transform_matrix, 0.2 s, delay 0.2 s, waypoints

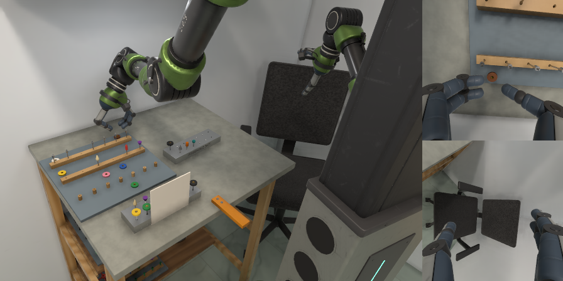R 430 -310 260, 73 -20 -65, 61 -23 76, 126, tips 0 -75 146, 12 74 147, -12 74 147. L 608 313 48, 0 0 -100, -26 97 0, 26, tips 0 22 129, 12 -21 131, -12 -21 131. Base. Camera -324 471 629, 72 -42 -55, -45 -89 9
right matrix: 0.298 0.611 0.734 0.430 0.953 -0.231 -0.195 -0.310 0.050 0.757 -0.651 0.260; gripper: 0.126; thumb: 0.000 -0.075 0.146; index: 0.012 0.074 0.147; middle: -0.012 0.074 0.147
left matrix: -0.965 -0.261 -0.004 0.608 -0.261 0.965 0.000 0.313 0.004 0.001 -1.000 0.048; gripper: 0.026; thumb: 0.000 0.022 0.129; index: 0.012 -0.021 0.131; middle: -0.012 -0.021 0.131
base: 0.000 0.000 0.000

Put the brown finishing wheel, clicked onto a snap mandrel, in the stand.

right matrix: 0.293 0.609 0.737 0.430 0.955 -0.225 -0.194 -0.311 0.048 0.760 -0.648 0.260
left matrix: -0.967 -0.256 -0.004 0.609 -0.256 0.967 0.003 0.313 0.003 0.004 -1.000 0.043; thumb: 0.000 0.021 0.129; middle: -0.012 -0.020 0.131
